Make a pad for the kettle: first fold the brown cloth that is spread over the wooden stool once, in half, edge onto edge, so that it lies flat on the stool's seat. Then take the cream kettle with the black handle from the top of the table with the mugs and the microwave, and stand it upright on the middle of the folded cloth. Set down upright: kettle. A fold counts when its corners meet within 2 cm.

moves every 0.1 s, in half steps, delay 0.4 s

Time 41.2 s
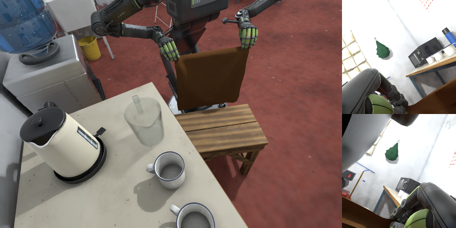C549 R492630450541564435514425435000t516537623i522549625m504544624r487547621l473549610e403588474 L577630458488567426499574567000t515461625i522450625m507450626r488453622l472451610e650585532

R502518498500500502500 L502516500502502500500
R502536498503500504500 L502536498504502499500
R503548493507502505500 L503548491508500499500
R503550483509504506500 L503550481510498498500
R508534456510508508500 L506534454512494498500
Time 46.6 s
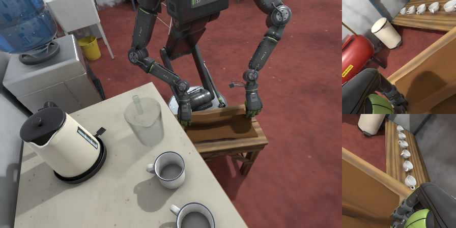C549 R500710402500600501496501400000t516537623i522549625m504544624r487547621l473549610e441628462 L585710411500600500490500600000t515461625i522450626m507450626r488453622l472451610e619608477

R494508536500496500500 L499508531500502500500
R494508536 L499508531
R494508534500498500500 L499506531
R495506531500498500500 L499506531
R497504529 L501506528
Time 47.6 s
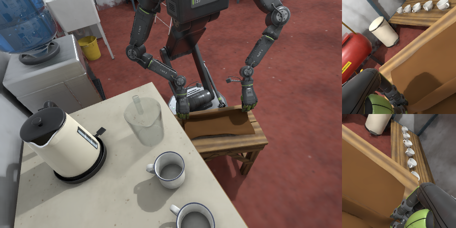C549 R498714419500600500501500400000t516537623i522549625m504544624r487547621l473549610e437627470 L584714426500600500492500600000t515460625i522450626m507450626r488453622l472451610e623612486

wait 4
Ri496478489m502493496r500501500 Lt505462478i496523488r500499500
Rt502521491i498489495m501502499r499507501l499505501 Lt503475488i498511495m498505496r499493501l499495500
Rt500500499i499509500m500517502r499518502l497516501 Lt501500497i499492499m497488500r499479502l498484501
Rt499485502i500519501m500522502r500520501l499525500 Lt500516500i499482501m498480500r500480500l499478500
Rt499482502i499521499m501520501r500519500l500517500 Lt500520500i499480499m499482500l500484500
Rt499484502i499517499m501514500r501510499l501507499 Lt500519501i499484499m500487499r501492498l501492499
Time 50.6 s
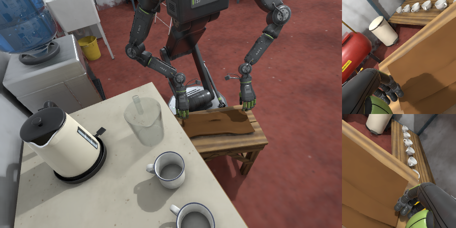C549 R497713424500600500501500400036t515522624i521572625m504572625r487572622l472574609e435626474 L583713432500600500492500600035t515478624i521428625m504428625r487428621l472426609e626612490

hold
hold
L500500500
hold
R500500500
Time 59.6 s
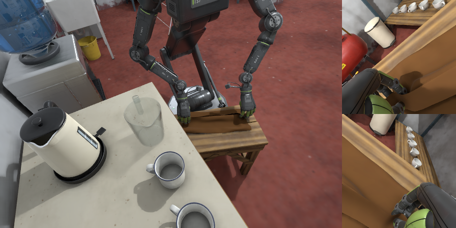C549 R499721418501600500505500400000t513545621i521558626m503556625r487550622l472552609e441629471 L582721421500600500495500600000t515452619i527444625m504443625r487447622l472445610e615617484

Lt504476487
Rl500499500 Li491518492r500501500
Lt506476486i492520491m502512495l500501500
Lt506476486i494523490r500502500
R498500500 Lt507475486i498525489l501502500
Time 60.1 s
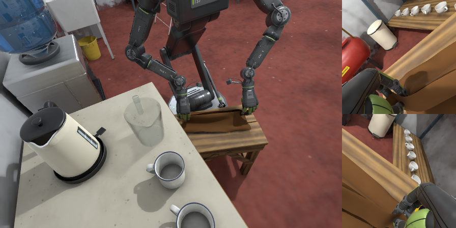C549 R499711415500600500505500400000t514545621i520558626m503555625r488549622l472552609e436626469 L582712419500600500495500600000t515452620i528445625m503443625r487449622l472447610e621610482

Lm502513494
Lt506474485m501514494
Li496525489
hold
Li496526488r500501500l500501500
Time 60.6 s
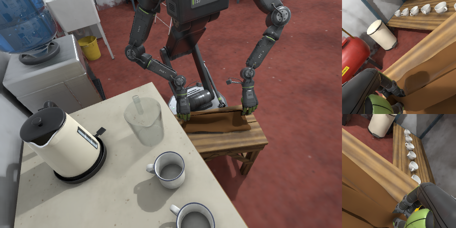C549 R499711415500600500505500400000t514545621i520558626m503555625r488549622l472551609e436627469 L582712419500600500495500600000t513452620i523443626m504443626r487451622l472449610e621610482

Lt507473484m502514493
hold
R499490494496502501500 L503490493498500500500
R501474482492504501500 L505474481496500501500
R505458469490506502500e498498488 L506456464494502499500
R507444458487508504500 L504442453490502500500
R509440450483508505500 L504438442488502500500
R510444443479508506500 L507442436488502500500e503470473
R509456437477506508500 L506452430488502500500
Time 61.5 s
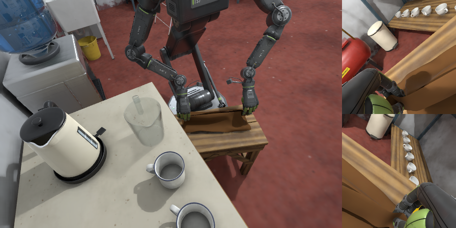C549 R499709413500600498503498400000t514545621i520558626m503555625r488549622l472551609e436627469 L582709417500600499495501600000t513452621i524443627m504443627r487452622l473451610e622609481

R510464429474506511500 L507460426488500500500
R510472431474504511500 L507470428490500500500
R509476437475504511500e528510473 L506474434490500500500
R507480450479504508500 L507478446490500500500
R503484463485502505500 L505482460492500499500
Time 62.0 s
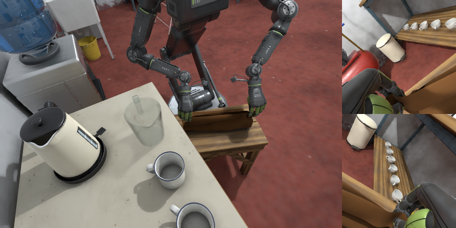C549 R501695398494598481497481402000t514545621i520558626m503555625r488549622l472551609e439628465 L583695400500599489497511599000t513452621i524443627m504443627r487452622l473451610e623602475

R502490479491500504500 L502490477
hold
hold
L500496502
hold
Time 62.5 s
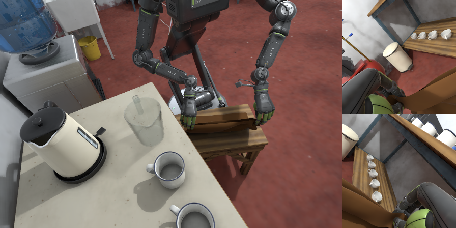C549 R503689382486591462496461408000t514545621i520558626m503555625r488549622l472551609e447631459 L585689383500598480497520598000t513452621i524443627m504443627r487452622l473451610e618601469

hold
hold
R498498502
hold
hold
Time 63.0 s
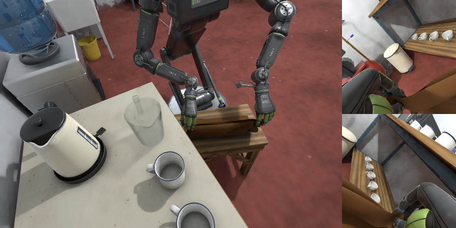C549 R503688380485591460497459409000t514545621i520558626m503555625r488549622l472551609e448631459 L585688382500598480497520598000t513452621i524443627m504443627r487452622l473451610e617601469

hold
R500502502 L502504502
R500514502e502518500 L502516502e500514498
R500530502e500536500 L500530502e501530496
R498544502e502544500 L500544502e498544498
R498548500e504542499 L500548502e494550501
R500544500e504542499 L500544502e496546501
R500538502e502542500 L502538500e500540500
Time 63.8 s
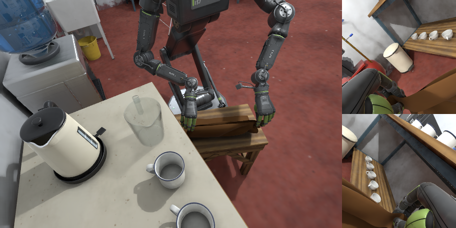C549 R503691381485591460497460409000t514545621i520558626m503555625r488549622l472551609e448632459 L585691382500598480497520598000t513452621i524443627m504443627r487452622l473451610e617603468

R500538502e500542500 L502536500e500540500
R500536502e500540500 L500536502e502540500
R500530500e498540498 L500530502e506534499
R500516500e496530499 L502516502e508522499
Re496512499 Le506508499
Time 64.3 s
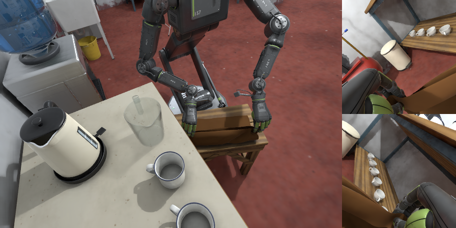C549 R503704381485591460496459409000t514545621i520558626m503555625r488549622l472551609e448644459 L585704382500598480497520598000t513452621i524443627m504443627r487452622l473451610e616615468

hold
hold
hold
hold
R502500487498502500500 L500500490498498500500
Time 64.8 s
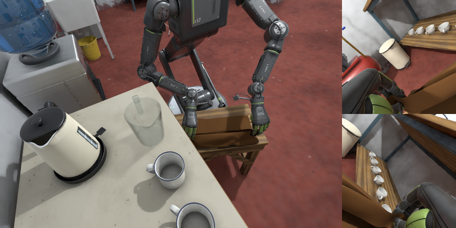C549 R503709381485591460496459409000t514545621i520558626m503555625r488549622l472551609e447652459 L585710382500598480497520598000t513452621i524443627m504443627r487452622l473451610e618622468

R503504471496502501500 L502500479
R504508457496502501500 L502504467498498500500
R507508448494500499500 L505504459498498498500
R507508446494500499500m502489494 L503504461498496498500
R506506452494502501500 L504502465
R504504465494502501500 L503502473498498500500
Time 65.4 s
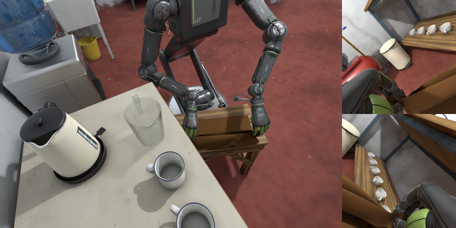C549 R503710377484590459496458409000t514545621i520558626m503556625r488549622l472551609e449653458 L585710380500598479496521598000t513452621i524443627m504443627r487452622l473451610e615623467

R504502477 L503500481
R502500487 L501498492
hold
hold
hold
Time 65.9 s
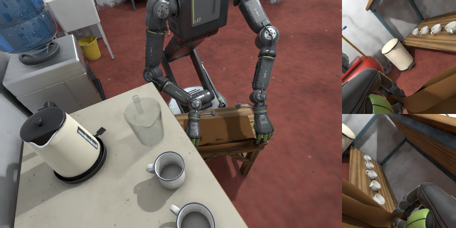C549 R505713364484588455495454411000t514545621i520558626m504556625r488549622l472551609e457653451 L586712369501598478494522597000t513452621i524443627m504443627r487452622l473451610e604624462

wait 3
L502496502
hold
hold
L500498502
hold
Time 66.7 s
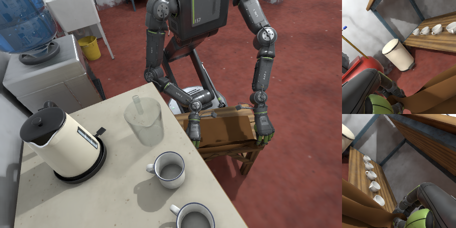C549 R505713362484588455495453412000t514545621i520558626m504556625r488549622l472551609e458653450 L586712368501597478494522597000t513452621i524443627m504443627r487452622l473451610e602625461

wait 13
R501474506498498498500 L503476508498498500500
R502448512495498497500e472492503 L504450513496498499500e558470508
R503424516495498497500e462488503 L506424519494498499500e575454511
R505410517495496495500 L505412526494498501500e576450517
R505402517493494495500 L507406525494498501500e568448518
R506402513493494495500 L508404521494498501500e558448516
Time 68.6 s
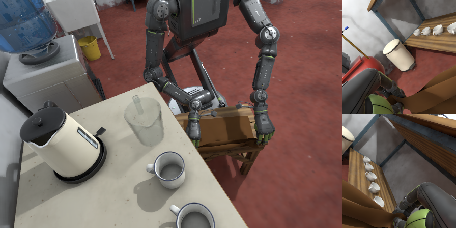C549 R505710363485587454495453412000t514545621i520558626m504556625r488549622l472551609e457653450 L587708369502597477493523597000t513452621i524443627m504443627r487452622l473451610e605624462

R509402504491496496500 L510404512494498499500e547450512
R511402496487498494500 L511404502490498500500e539452511
R514404485483502495500 L514404487486498501500
R514408475481504497500 L516406477486500499500
R513416473483502497500 L516416475486500499500
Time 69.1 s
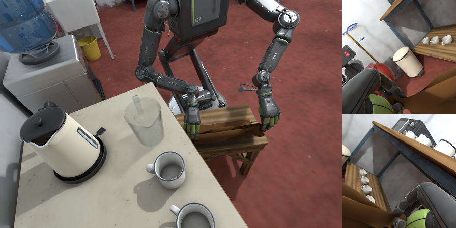C549 R507685366491585448497448415000t514545621i520558626m504555625r488549622l472551609e446649451 L589684374503596471491529595000t513452621i524443627m504443627r487452622l473451610e624610466

R514426475485502497500 L514424475486500499500e510470498
R511442480487502496500 L511440482489500498500
R506458487489502498500 L508458488492500499500
R503476493e502496487 L503478495
hold
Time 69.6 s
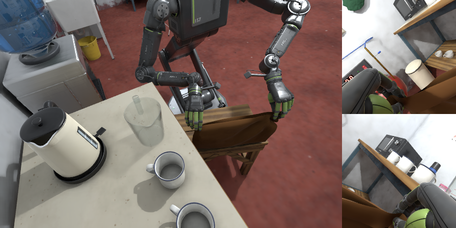C549 R511660360494577436493436423000t514545621i520558626m504555625r488549622l472551609e447648447 L592660369504591459490541591000t513452621i524443627m504443627r487452622l473451610e632600469

hold
hold
hold
hold
hold
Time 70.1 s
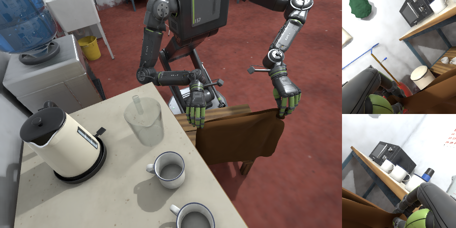C549 R512653357494573432492432427000t514545621i520558626m504556625r488549622l472551609e449648443 L594652366505589454491546588000t513452621i524443627m504443627r487452622l473451610e633596469

hold
hold
hold
hold
hold
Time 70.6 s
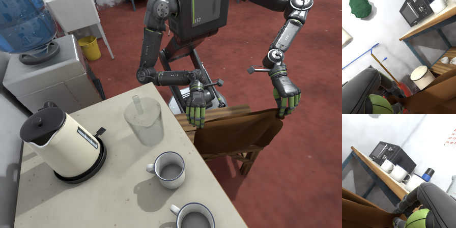C549 R512653357494573432492432427000t514545621i520558626m504556625r488549622l472551609e449648443 L594652366505589454491546588000t513452621i524443627m504443627r487452622l473451610e633596469

hold
hold
hold
hold
hold
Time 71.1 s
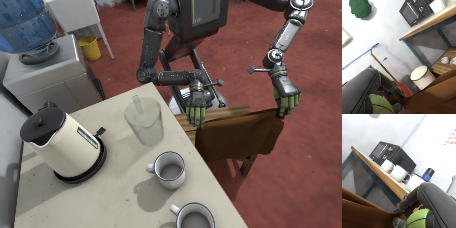C549 R512653357494573432492432427000t514545621i520558626m504556625r488549622l472551609e449648443 L594652366505589454491546588000t513452621i524443627m504443627r487452622l473451610e633596469

hold
hold
hold
hold
hold
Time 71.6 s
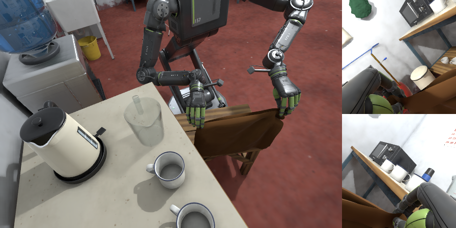C549 R512653357494573432492432427000t514545621i520558626m504556625r488549622l472551609e449648443 L594652366505589454491546588000t513452621i524443627m504443627r487452622l473451610e633596469

hold
hold
hold
hold
hold
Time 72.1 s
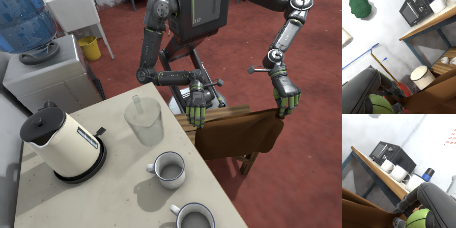C549 R512653357494573432492432427000t514545621i520558626m504556625r488549622l472551609e449648443 L594652366505589454491546588000t513452621i524443627m504443627r487452622l473451610e633596469

R500520502502500500500 L500520502502500500500
R500544502506498501500 L500546502504500499500
R499562504508498501500 L501564504506500501500e485532497
R498568513510500500500 L500568510506500501500e485530497
R495560538516500499500 L495560538510500500500
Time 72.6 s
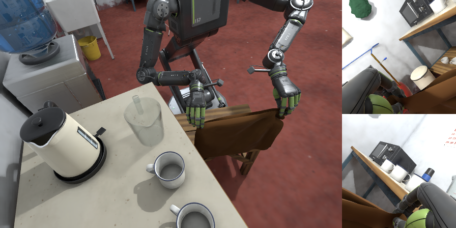C549 R512653357494573432492432427000t514545621i520558626m504556625r488549622l472551609e449648443 L594653366505589455491546588000t513452621i524443627m504443627r487452622l473451610e633596469

R489546565522498500500 L488548567513500502500
R485532584526496499500e464496535 L485536586514500501500
R482526591526496497500e462492535 L484528592516500501500
R482524593528498497500e464494539 L484526592517500503500
R482526591528498499500e468494538 L484530592517500503500
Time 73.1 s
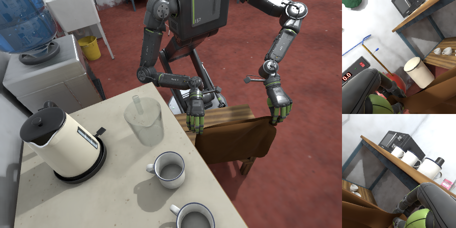C549 R512670363495581441492441419000t514545621i520559626m504555625r488549622l472551609e449649448 L593670372504592462491538592000t513452621i524443627m504443627r487452622l473451610e631603469

R483534586526498499500e470492538 L483536588514500501500
R485542584524498500500 L485544584514500501500
R484546582524496500500 L484550582514500501500e506520523
R484550580522496500500 L484552582513500502500e504522524
R484554578522498500500 L484554580513500502500e502526524
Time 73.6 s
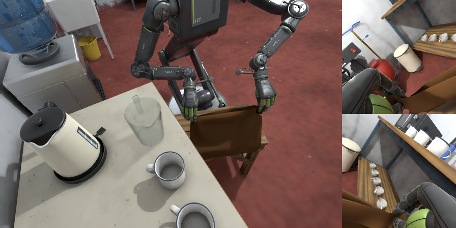C549 R507679389498593464494464407000t514545621i520559626m504555625r488549622l472551609e439648458 L588679397502597476490524596000t513452621i524443627m504443627r487452622l473451610e637605478

R486554578522498500500 L484556578512500500500e500528524
R486552572520498500500 L484554572512500500500
R487554565516498501500 L486554568513500502500
R488556559512498500500 L488556559509500503500
R490554555508498499500 L491556552506500501500e491530518
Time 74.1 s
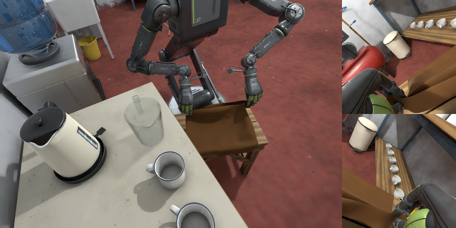C549 R502694412499599485497485401000t514545621i520559626m504555625r488549622l472551609e432645469 L584694420501599488489512599000t513452621i524443627m504443627r487452622l473451610e639612485

R490548548506498497500 L492550548506500501500e490524512
R493544542506498499500 L491544540506500501500
R493534532504500499500 L493534532
R496524521504500499500 L496526523504500499500
R498512513 L500514512
